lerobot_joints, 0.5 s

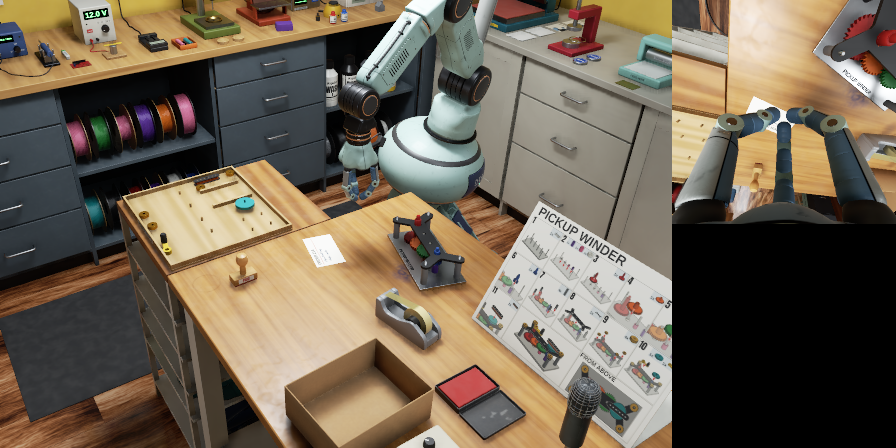R joints 101 33 97 13 52 -67, -113 -518 940, 2 -1 -100, 74 -67 2, 8, tips 0 -14 146, 10 6 146, -10 6 146. Torso joints 233. Base. Camera 527 -1807 1824, -40 73 -56, 88 48 1
{"j1.pos": 101.1, "j2.pos": 33.3, "j3.pos": 96.7, "j4.pos": 13.3, "j5.pos": 52.5, "j6.pos": -67.1, "grip.pos": 6, "thumb_x.pos": 0.0, "thumb_y.pos": -13.6, "thumb_z.pos": 146.0, "index_x.pos": 10.0, "index_y.pos": 6.0, "index_z.pos": 145.6, "middle_x.pos": -9.8, "middle_y.pos": 5.7, "middle_z.pos": 145.6, "t1.pos": 233.4, "forward.pos": 0.0, "left.pos": 0.0, "turn_left.pos": 0.0}

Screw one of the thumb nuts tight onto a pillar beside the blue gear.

{"j1.pos": 112.5, "j2.pos": 36.7, "j3.pos": 95.2, "j4.pos": 12.3, "j5.pos": 52.9, "j6.pos": -80.4, "grip.pos": 5, "thumb_x.pos": 0.0, "thumb_y.pos": -11.4, "thumb_z.pos": 146.7, "index_x.pos": 10.1, "index_y.pos": 5.7, "index_z.pos": 147.2, "middle_x.pos": -9.6, "middle_y.pos": 6.3, "middle_z.pos": 146.2, "t1.pos": 233.4, "forward.pos": -0.1, "left.pos": 0.1, "turn_left.pos": 0.0}
